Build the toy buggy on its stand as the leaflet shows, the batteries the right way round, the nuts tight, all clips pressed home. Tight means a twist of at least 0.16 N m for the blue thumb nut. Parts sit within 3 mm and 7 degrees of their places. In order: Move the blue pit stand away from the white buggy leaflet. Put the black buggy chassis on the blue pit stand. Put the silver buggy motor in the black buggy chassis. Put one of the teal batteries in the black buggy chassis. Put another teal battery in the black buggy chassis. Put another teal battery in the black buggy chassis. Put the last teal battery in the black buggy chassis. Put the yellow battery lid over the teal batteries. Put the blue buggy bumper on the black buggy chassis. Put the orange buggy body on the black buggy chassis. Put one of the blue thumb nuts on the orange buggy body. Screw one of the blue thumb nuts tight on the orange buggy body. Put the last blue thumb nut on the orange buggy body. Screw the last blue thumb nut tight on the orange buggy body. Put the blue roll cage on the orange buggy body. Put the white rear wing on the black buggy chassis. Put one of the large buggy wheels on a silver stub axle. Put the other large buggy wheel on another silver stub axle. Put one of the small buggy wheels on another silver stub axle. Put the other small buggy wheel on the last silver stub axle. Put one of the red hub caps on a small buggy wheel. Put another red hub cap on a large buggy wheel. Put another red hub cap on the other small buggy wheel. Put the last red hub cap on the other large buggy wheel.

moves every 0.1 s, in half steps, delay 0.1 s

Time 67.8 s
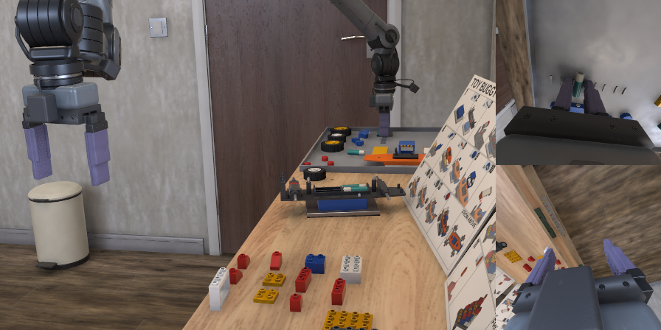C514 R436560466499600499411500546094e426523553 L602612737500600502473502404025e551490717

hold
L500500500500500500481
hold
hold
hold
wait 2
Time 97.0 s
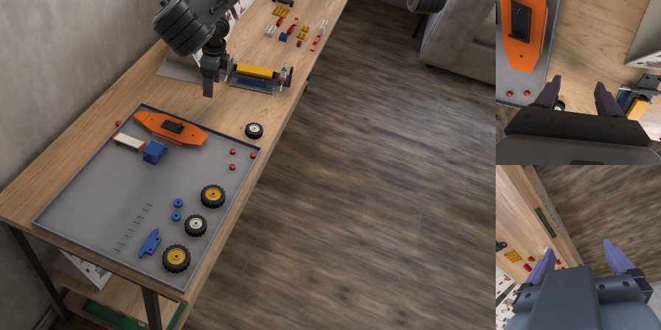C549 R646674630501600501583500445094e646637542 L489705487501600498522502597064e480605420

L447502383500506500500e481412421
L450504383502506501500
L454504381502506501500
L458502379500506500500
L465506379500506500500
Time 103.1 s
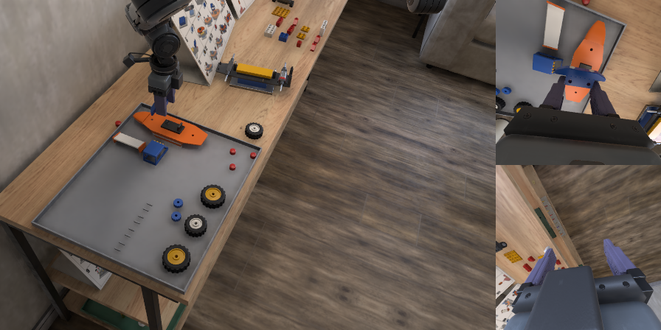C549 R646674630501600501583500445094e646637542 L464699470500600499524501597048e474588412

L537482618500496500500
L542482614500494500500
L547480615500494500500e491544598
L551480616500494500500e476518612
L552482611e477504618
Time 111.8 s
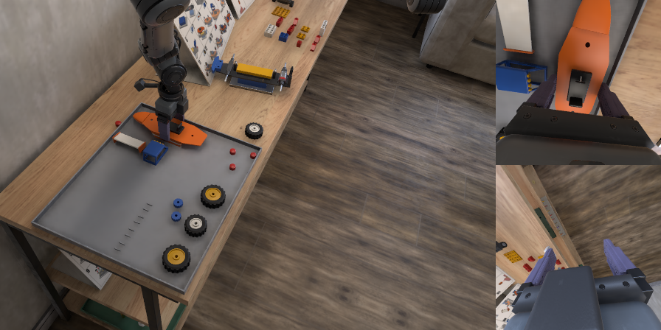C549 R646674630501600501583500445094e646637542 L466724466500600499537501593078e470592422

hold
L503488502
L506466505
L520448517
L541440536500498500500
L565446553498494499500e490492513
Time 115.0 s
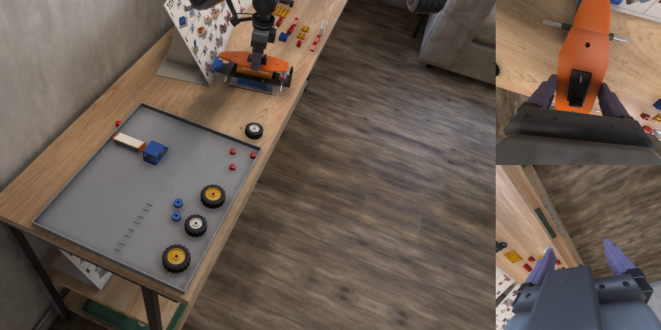C549 R646674630501600501583500445094e646637542 L528708535500600498516502599078e487615479

hold
hold
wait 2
L500502500
L497504500
L498504499500500497500
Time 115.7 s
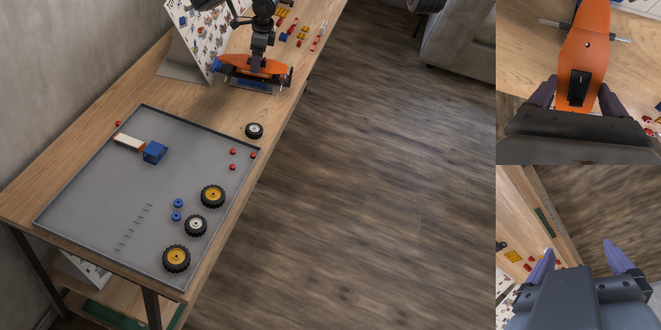C549 R646674630501600501583500445094e646637542 L528710535500600498516502599078e488616479

L498506499
L500506500
L500504500
L498504499
hold
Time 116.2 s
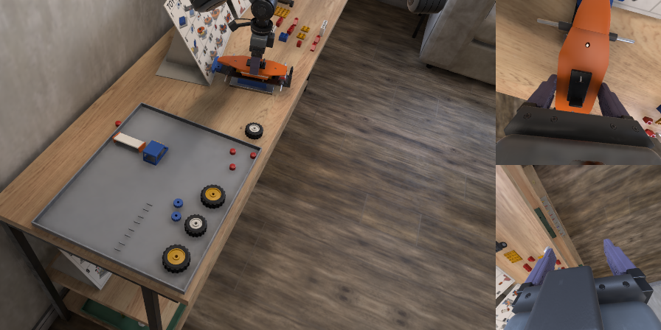C549 R646674630501600501583500445094e646637542 L528711535502600498516502599078e488616478

hold
hold
L499504502500500503500
L499508502
L499508502
L500508500
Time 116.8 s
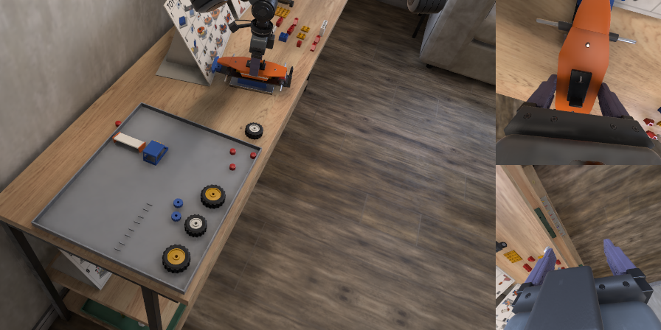C549 R647674630501600501583500445094e646637542 L527713535501600498516502599078e488616479

hold
hold
L500502500500500500514
L500502500500500500511
hold
hold
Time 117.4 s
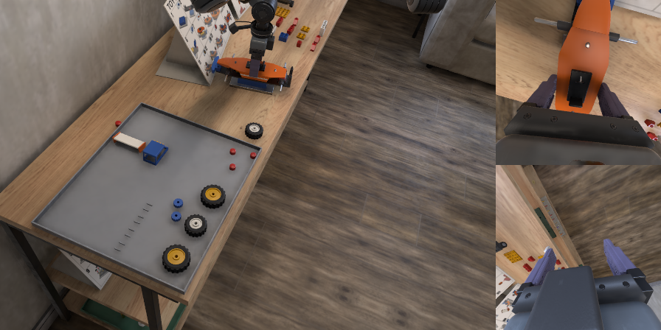C549 R646674630501600501583500445094e646637542 L527714535500600498516501599078e489616478

hold
hold
L500494500
L498472493
L493448480
L481442448
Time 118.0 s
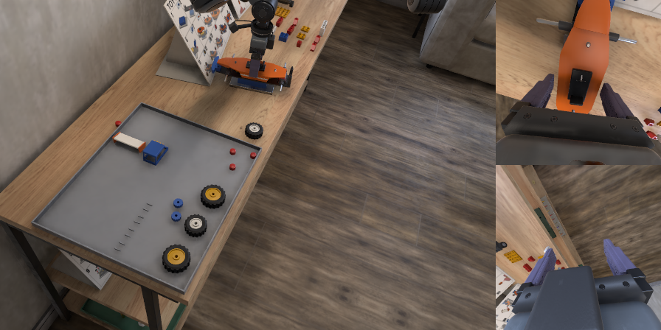C549 R647674630501600501583500445094e646637542 L527709534501600499516501599089e486615476

L469450417e444468438
L462476394e439458422
L459500382e448460399
L458510376e464466378
L453510375e472458374
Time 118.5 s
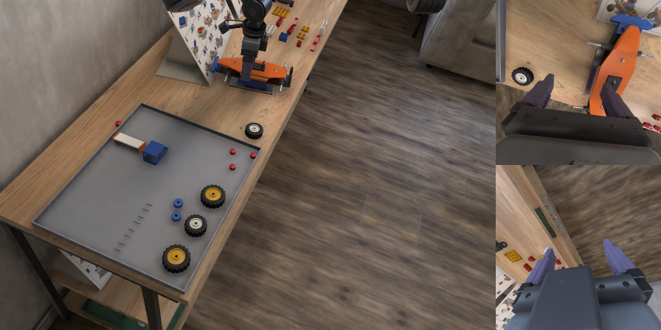C549 R646674630501600501583500445094e646637542 L518702508500600499516501599089e472606451

L452506377500498500500
L455504376500492500500
L458504376500480500500
L457506378500466500500
L454508378501454498500
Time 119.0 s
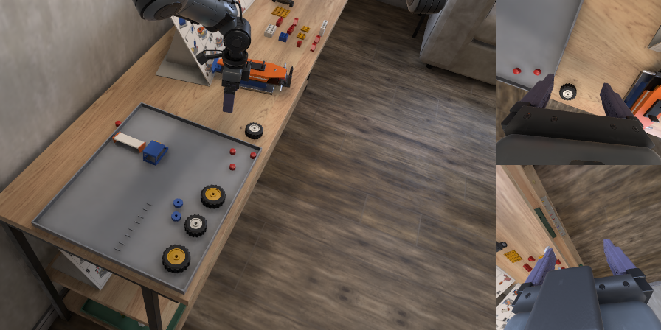C549 R646674630501600501583500445094e646637542 L505703474500600498504502600089e469587420

L455510379501444498500
L457512380500436500500
L460516383500432500500
L459518382500430500500
L455518379500430500500
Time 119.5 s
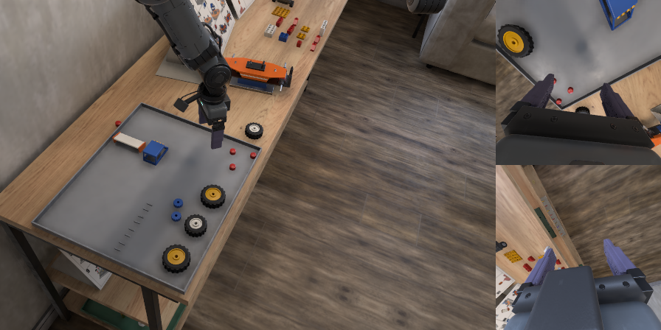C549 R646674630501600501583500445094e646637542 L494707440502600499448502585089e471570406

L454524378500434500500
L455528384500442500500
L461526396500452500500
L469520412500464500500
L479514437500478500500
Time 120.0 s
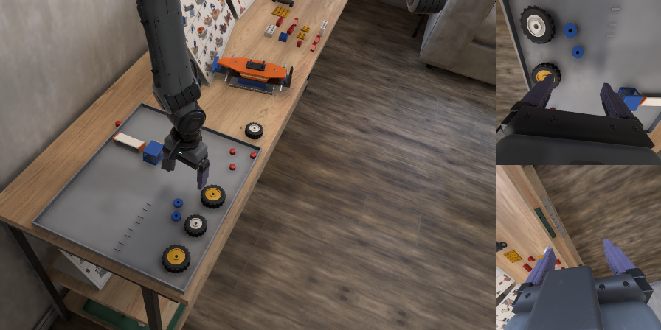C549 R646674630501600501583500445094e646637542 L482714408502600500410502544089e472568403

L486510462499488502500
L492506484
hold
L502500501500500500500
hold
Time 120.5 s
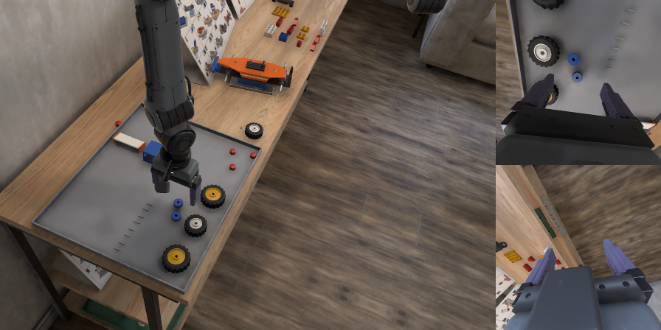C549 R646674630501600501583500445094e646637542 L480716401502600500407502537089e473569403

L500500500
hold
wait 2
L503516502500500500460
L506534502500500500460
L506540502500502500460
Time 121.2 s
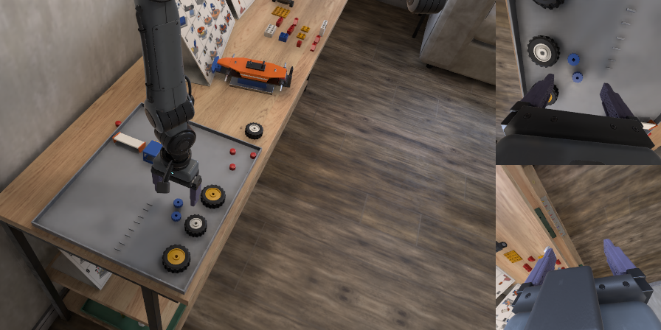C549 R646674630501600501583500445094e646637542 L480718401502600500407502537089e473573403

L502536501
L498528499500500500460
L498520499500498500467
L500510500
hold
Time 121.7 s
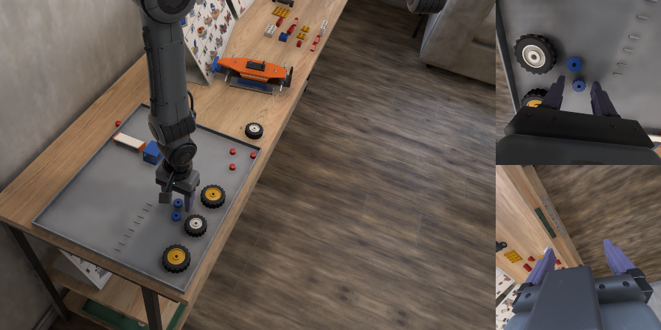C549 R646674630501600501583500445094e646637542 L481726401502600500407502537039e475580404

hold
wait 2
L500500500500502500474
hold
L500500500500500500500
hold
